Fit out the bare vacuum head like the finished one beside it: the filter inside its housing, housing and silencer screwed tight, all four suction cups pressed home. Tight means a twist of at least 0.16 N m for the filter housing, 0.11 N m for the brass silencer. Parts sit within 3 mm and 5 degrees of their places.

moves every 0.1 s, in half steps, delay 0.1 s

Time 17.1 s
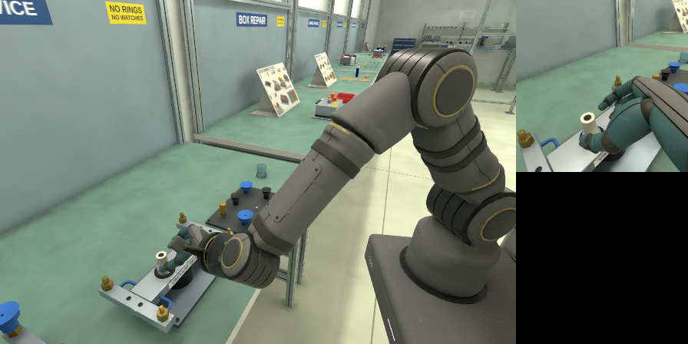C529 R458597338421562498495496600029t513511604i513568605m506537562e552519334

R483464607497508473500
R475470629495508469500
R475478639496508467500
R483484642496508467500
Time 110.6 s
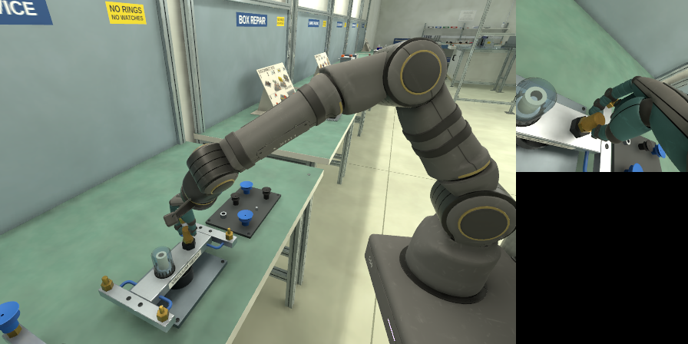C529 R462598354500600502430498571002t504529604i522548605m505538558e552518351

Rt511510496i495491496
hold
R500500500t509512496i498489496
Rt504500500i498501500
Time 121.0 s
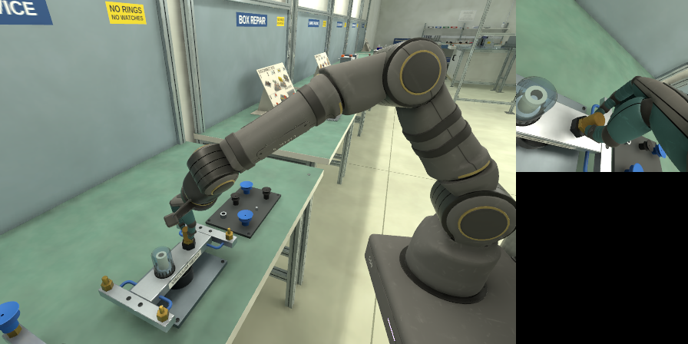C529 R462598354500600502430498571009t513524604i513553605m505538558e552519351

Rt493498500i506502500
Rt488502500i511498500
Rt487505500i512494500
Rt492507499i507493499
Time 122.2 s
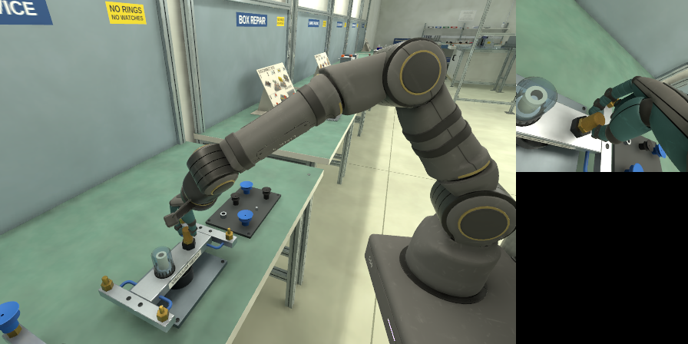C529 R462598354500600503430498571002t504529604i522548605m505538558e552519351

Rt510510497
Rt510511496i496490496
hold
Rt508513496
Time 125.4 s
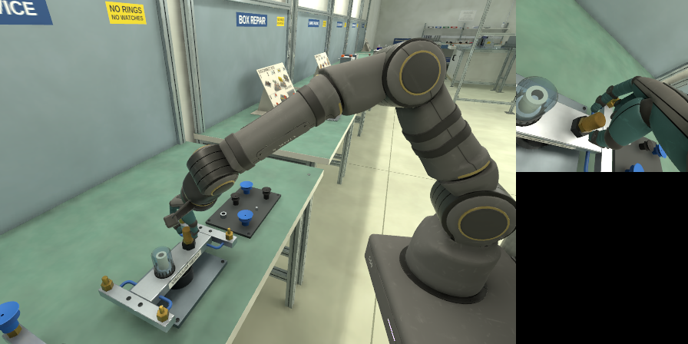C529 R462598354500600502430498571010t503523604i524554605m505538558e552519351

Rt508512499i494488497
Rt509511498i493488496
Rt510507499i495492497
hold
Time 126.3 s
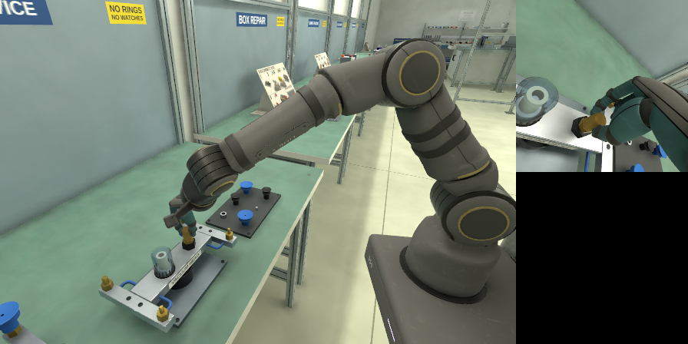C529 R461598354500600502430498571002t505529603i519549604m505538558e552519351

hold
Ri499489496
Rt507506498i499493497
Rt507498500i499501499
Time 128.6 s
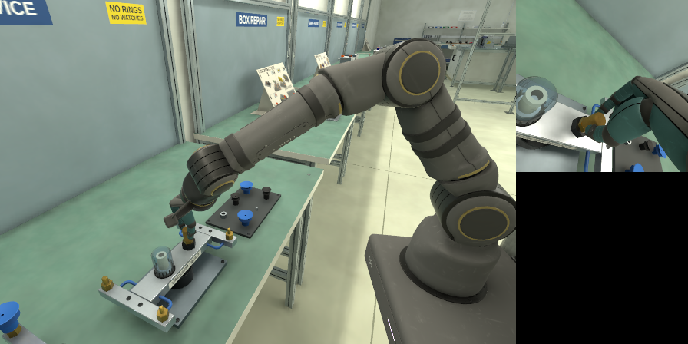C529 R462598354500600502430498571006t513526604i513551605m505537561e552519351

Ri505473486m500500497
hold
Rm500500497
hold
R501498502500502500500
R500498500500512500500t504528487m500500498
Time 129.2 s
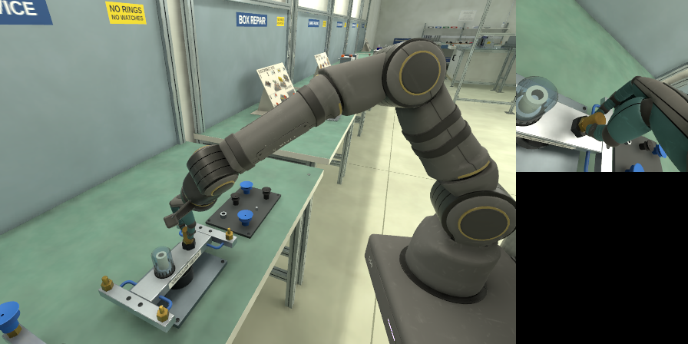C529 R462598354500600503430498571005t513526604i513551605m506537556e552519351

R498498501500524500500
R498498501500534500500e479514481
R498498501500540500500m500501498
R498498501500540500500
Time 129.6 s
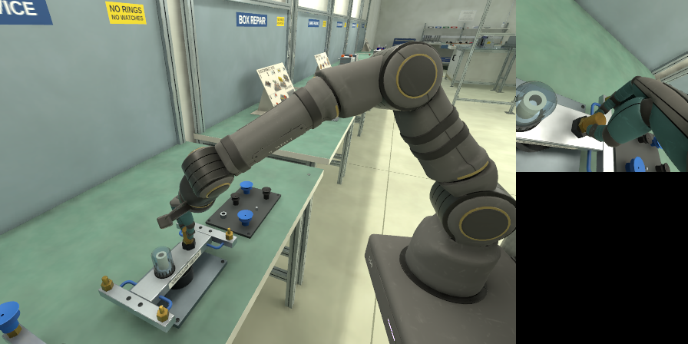C529 R461598354501600502438498578005t511526604i513551605m506537554e550520350

R498498501500540500500
R498498501500540500500
R501498502500540500500t509528487
R501498502500540500500
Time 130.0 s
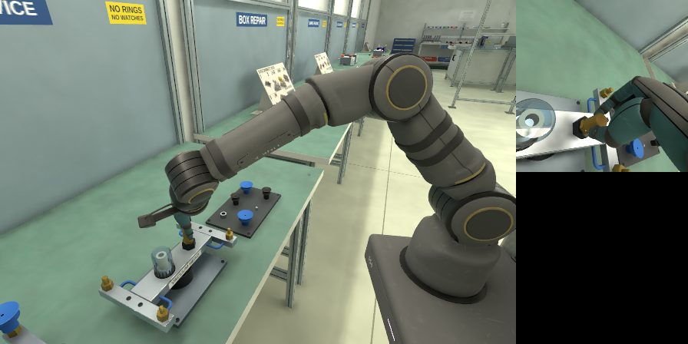C529 R461598354501600502457498590005t508526604i513551605m506538552e546523347

R501498502500540500500t512528487
R501498502500540500500
R501498502500540500500
R501498502500540500500
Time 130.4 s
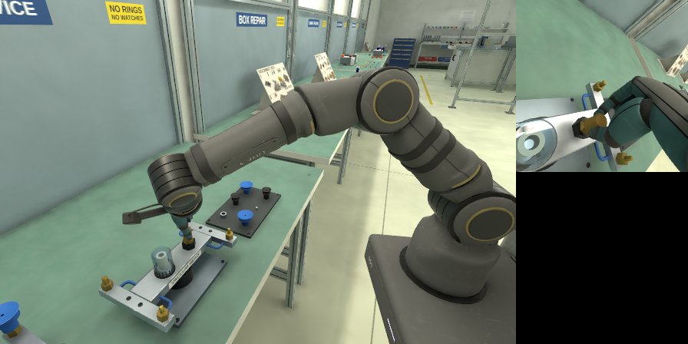C529 R461598354501600502478498598005t507526604i514550605m506538552e542527345

R500498500500538500500t514529487i505475487
R500498500500528500500
Rt516529487
hold
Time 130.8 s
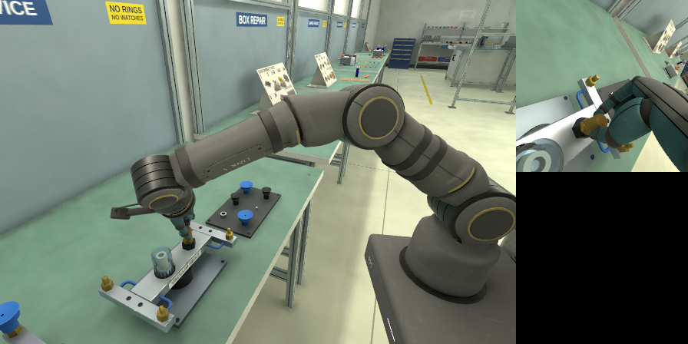C529 R461598355502600502499498600005t505527603i514550605m506538552e538532344

Rt518529487
hold
hold
R503498501500512500500
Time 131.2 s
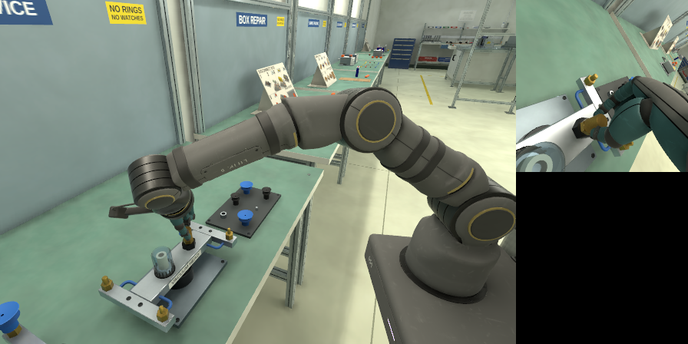C529 R461598355502600502501498600005t506527603i514550605m506538552e537533344

R503498501500522500500t519529486i505476488
R503498501500522500500
hold
hold
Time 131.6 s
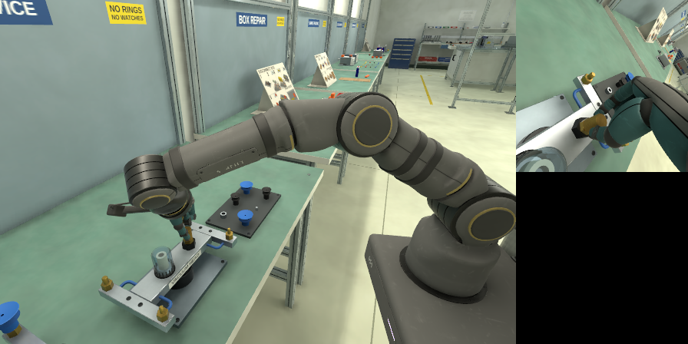C529 R461598355502600502509498600005t507526604i513550605m506538552e536535343

hold
hold
Rt517530485
R498500501500500500500
hold
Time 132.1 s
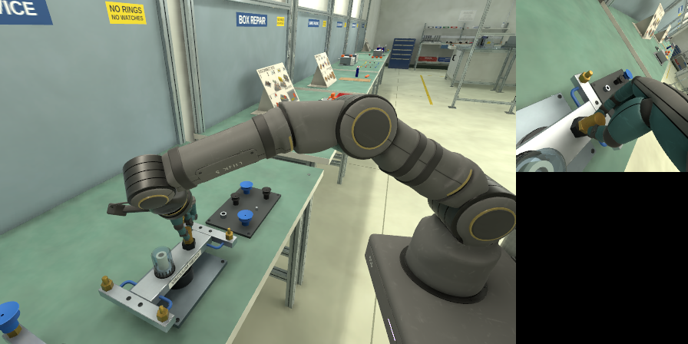C529 R462598355502600502511498599005t510526604i513550605m506538552e536535343

Ri505476489
hold
Rt511519493i503485494
Rt502503499i501497499
Rt500499500i500500499
Rt500498500i499501500
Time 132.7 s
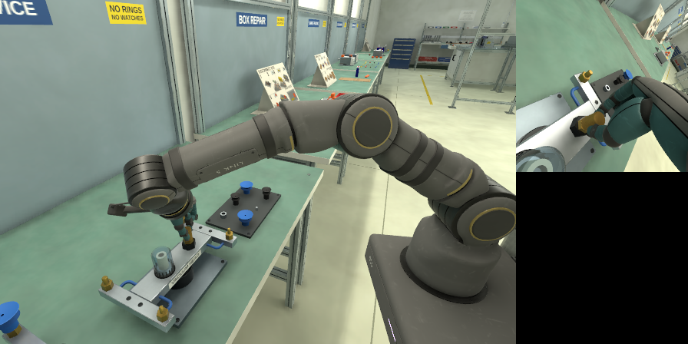C529 R462598354502600502510498599006t510526604i514551605m506538552e536535343

Rt500498500i499501500
Rt501498500i500501500
Rt502495500i500505500m500499502
Rt502496500i500506499m500499504
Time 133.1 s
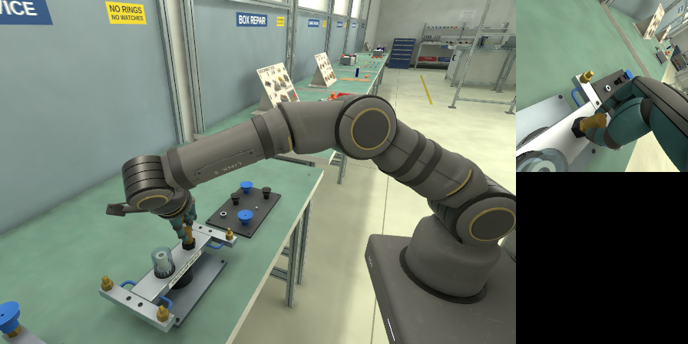C529 R461598354502600502511498599011t510523604i513554605m506538552e536535343

Rt502498500i500504500m500498506
Rm500499506
Rm500500505
Rm500501504
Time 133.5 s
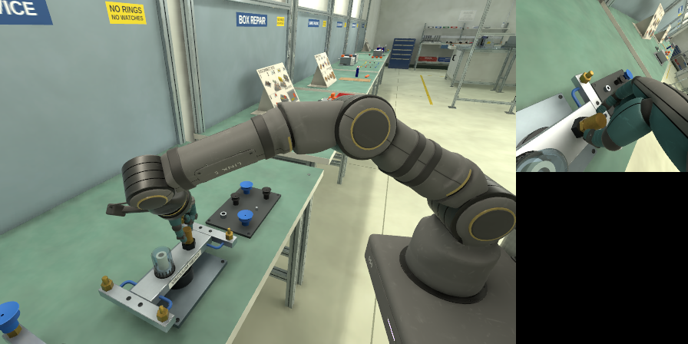C529 R461598354502600502511498599015t512520604i513559605m506536559e536535343

hold
hold
hold
R500478500t500498500i499502500
R501458502499502503500t500492500i499508500
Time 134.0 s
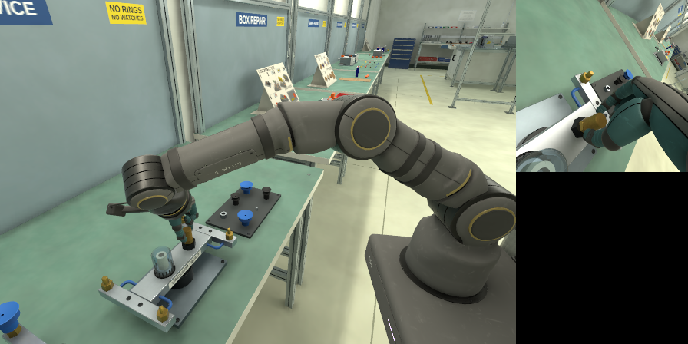C529 R461598355502600502511498599015t512520604i513559605m506537562e536535343

R509450511502506510500t500487500i500513500
R524460525506510519500
R541478539510516528500
R554492549511520536500
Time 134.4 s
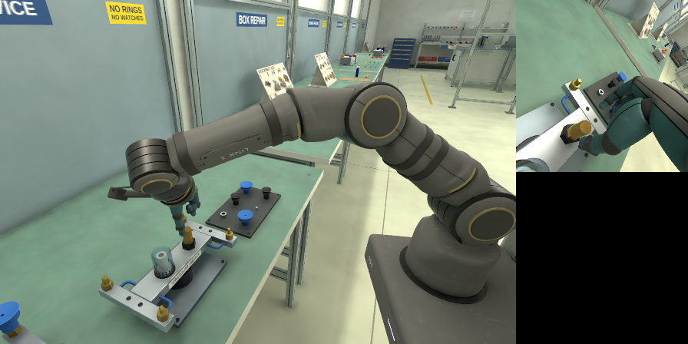C529 R463592357496600504514497599033t512509604i513570605m506537562e539531344

R563502554513522540500
R568508556514522542500
R570514555514522542500
R571518554514524542500
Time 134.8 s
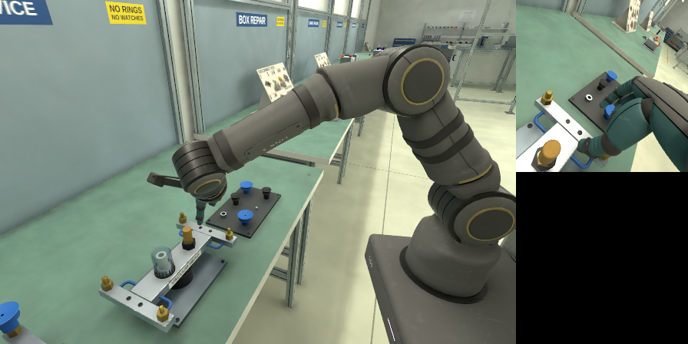C529 R472592365474596513527494596035t512507604i513572605m506537562e550520345

R575526552514524542500
R576532550514524542500
R580542548515522544500
R582550547514522542500
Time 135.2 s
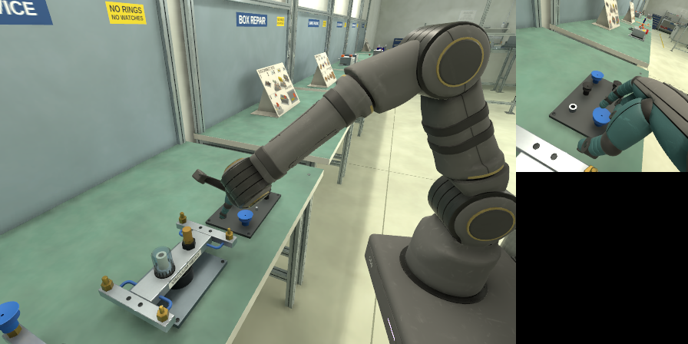C529 R484596374454585525540495591035t512507604i513572605m506537562e559513345

R583558545514522542500
R575560542512522538500
R549558538510516528500
R519548533506510519500
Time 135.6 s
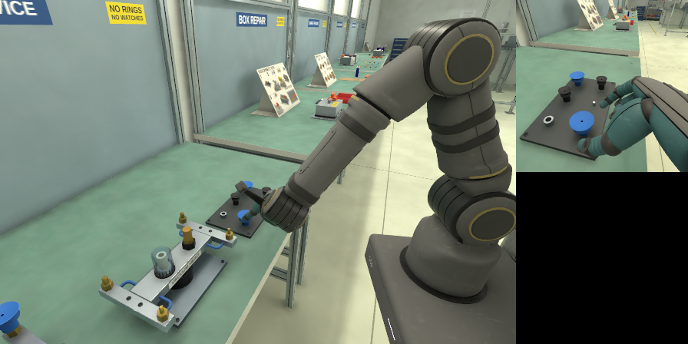C529 R496604381440570537551499586035t512507604i513572605m506537562e561512344

R501532522
R497516512
R498504505500502500500
hold
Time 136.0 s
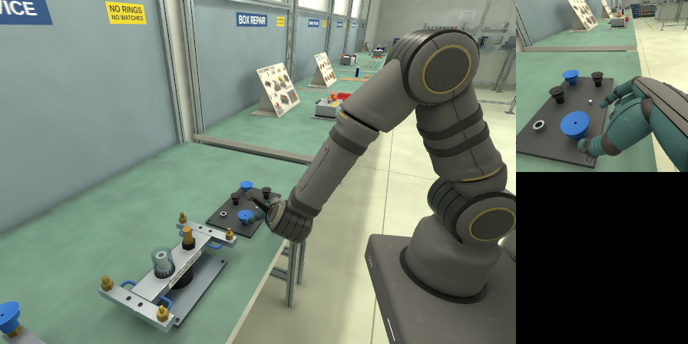C529 R497609385437566540554500584035t512507604i513572605m506537562e556515345

hold
hold
R490506507
R481514512
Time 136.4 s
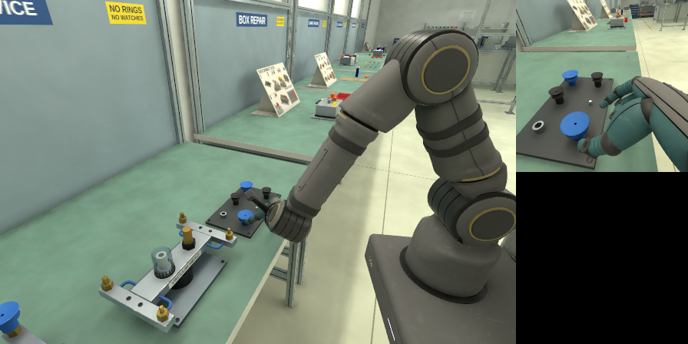C529 R497609385437566541555500584035t512507604i513572605m506537562e556515345

R475520517
R473522518
R473520518
R475518517
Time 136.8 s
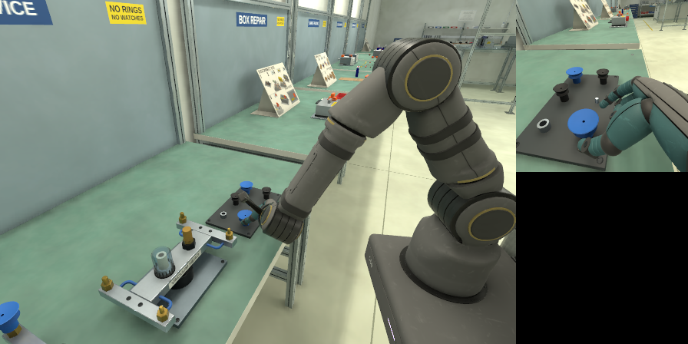C529 R493613388437566541555500584035t512507604i513572605m506537562e553517345

R483514512
hold
hold
hold
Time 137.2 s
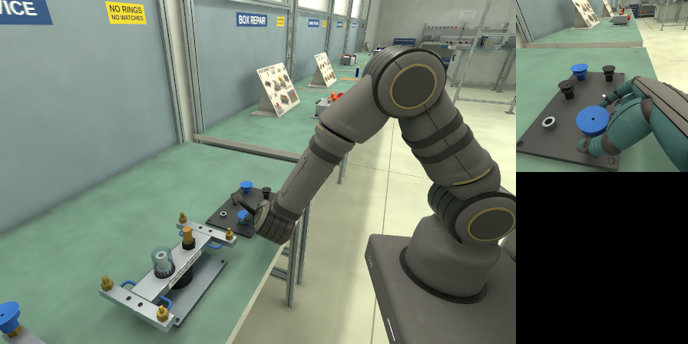C529 R491615389437566541555500584035t512507604i513572605m506537562e549520346

Rt501504500i500497500
Rt501507500i500495500
Rt500506500i500495500
Rt500505500i500495500
Rt500504500i500495500
Ri500495500
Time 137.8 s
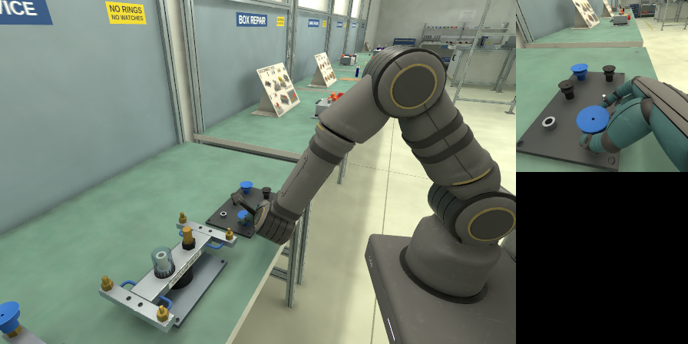C529 R491615389437566541555500584026t513513604i513566605m506537562e549520346

Rt500503500i500495500
Rt500503500i500495500
Rt500503500i500495500
Rt500504500i500495500
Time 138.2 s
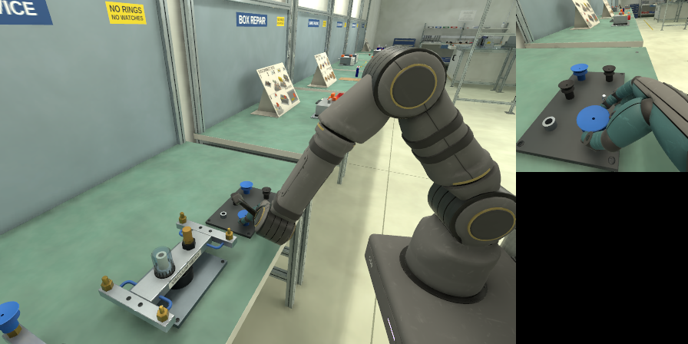C529 R491615389437566541555500584020t513516604i513561605m506537562e549520346

Rt500502500i500497499
Rt500507499i501493498m500500498
Rt500509499i501492498m500500497
Rt500506499i500495499
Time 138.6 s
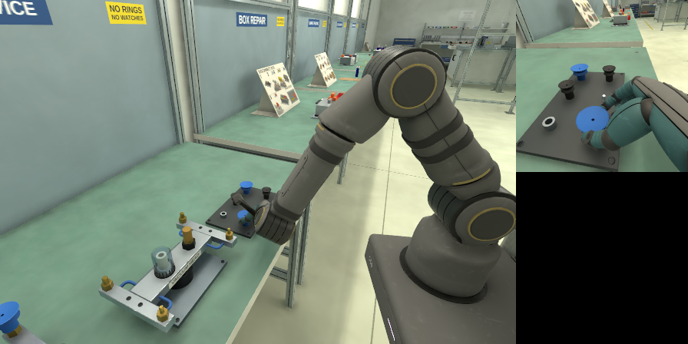C529 R491615389437566541555500584017t513518604i513557605m506537562e549520346

Rt500507499i500494499m500500497
Ri501493499m500500497
Rt501507499
Rm500500497
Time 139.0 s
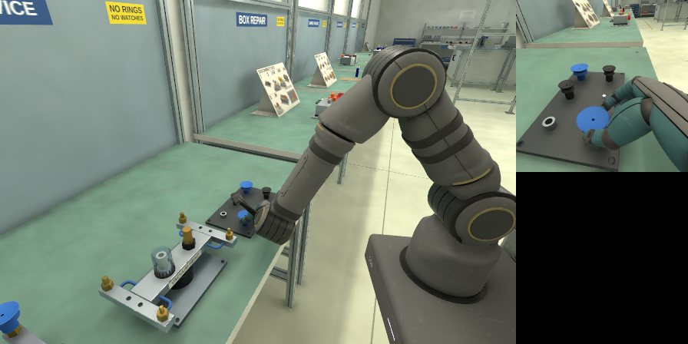C529 R491615389437566541555500584015t513520604i513557605m506537558e549520346

hold
R499488503
R498470501m500500498
R493452499500498500500
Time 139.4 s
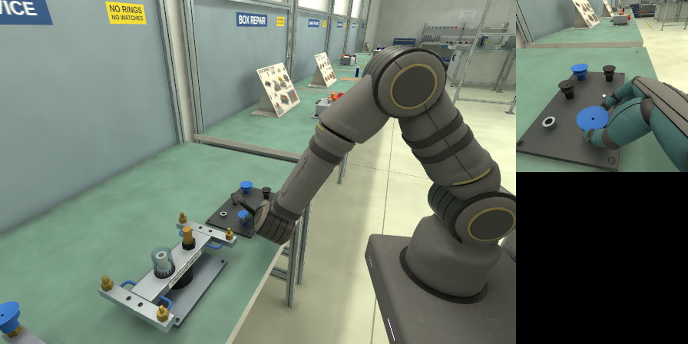C529 R491615389437566541554500584015t513520604i513557605m506537555e549520346

R483440490500496500500
R463430479500490500500
R444424466500484500500
R425424452500478500500
